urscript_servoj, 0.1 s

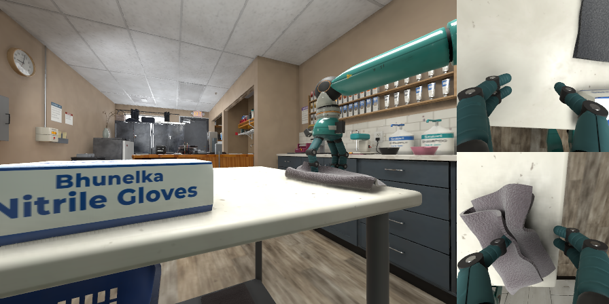R joints 141 101 -112 94 -71 84 -73, 498 -447 879, 0 5 -100, 0 -100 -5, 67, tips 0 -43 145, 12 41 146, -12 42 147. L joints 121 94 -64 117 -81 92 -36, 498 291 971, 29 0 -96, 1 -100 0, 70, tips 0 44 146, 12 -42 147, -12 -43 147. Torso joints 334. Head -20 0. Camera 173 -30 928, 94 -33 0, -33 -94 0
servoj([2.4571, 1.7612, -1.9466, 1.6425, -1.2356, 1.4611, -1.2673]) # right
rq_move(119) # right
set_thumb([0.000, -0.043, 0.145]) # right
set_index([0.012, 0.041, 0.146]) # right
set_middle([-0.012, 0.042, 0.147]) # right
servoj([2.1092, 1.6468, -1.1227, 2.0504, -1.4169, 1.6000, -0.6357]) # left
rq_move(114) # left
set_thumb([0.000, 0.044, 0.146]) # left
set_index([0.012, -0.042, 0.147]) # left
set_middle([-0.012, -0.043, 0.147]) # left
set_torso([0.334])
set_head([-0.3410, -0.0042])

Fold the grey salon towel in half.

servoj([2.4537, 1.7635, -1.9460, 1.6366, -1.2374, 1.4621, -1.2749]) # right
rq_move(92) # right
set_thumb([0.000, -0.053, 0.145]) # right
set_index([0.012, 0.044, 0.146]) # right
set_middle([-0.012, 0.044, 0.147]) # right
set_index([0.012, -0.043, 0.147]) # left
